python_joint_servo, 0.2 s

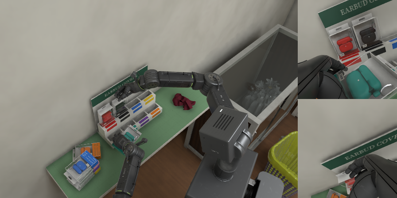R joints 78 60 -70 100 72 -54 115, 626 -217 1196, 35 81 -48, 67 -57 -48, 56, tips 13 5 105, 18 74 105, 3 73 105, -11 74 102, -23 76 92. L joints 51 10 -77 89 7 -56 83, 545 -132 974, 18 -40 -90, -96 13 -25, 81, tips 14 13 102, 17 -86 105, 3 -82 105, -11 -82 102, -23 -85 87. Torso joints 834. Base. Camera 93 479 2207, 30 -57 -76, -87 -49 3
right.servo_j([1.360, 1.043, -1.215, 1.747, 1.257, -0.946, 2.011])
right.gripper.move(0.056)
right.move_thumb(0.013, 0.005, 0.105)
right.move_index(0.018, 0.074, 0.105)
right.move_middle(0.003, 0.073, 0.105)
right.move_ring(-0.011, 0.074, 0.102)
right.move_little(-0.023, 0.076, 0.092)
left.servo_j([0.887, 0.176, -1.336, 1.554, 0.129, -0.979, 1.444])
left.gripper.move(0.081)
left.move_thumb(0.014, 0.013, 0.102)
left.move_index(0.017, -0.086, 0.105)
left.move_middle(0.003, -0.082, 0.105)
left.move_ring(-0.011, -0.082, 0.102)
left.move_little(-0.023, -0.085, 0.087)
torso.move(0.834)
base.move(0.000, 0.000, 0.000)

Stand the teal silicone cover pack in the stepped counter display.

right.servo_j([1.360, 1.042, -1.215, 1.747, 1.257, -0.947, 2.012])
right.move_index(0.017, 0.073, 0.105)
right.move_ring(-0.011, 0.075, 0.102)
left.servo_j([0.849, 0.175, -1.263, 1.600, -0.079, -0.990, 1.574])
left.gripper.move(0.070)
left.move_thumb(0.007, -0.002, 0.104)
left.move_index(0.017, -0.072, 0.108)
left.move_middle(0.004, -0.070, 0.105)
left.move_ring(-0.010, -0.075, 0.103)
left.move_little(-0.024, -0.084, 0.088)
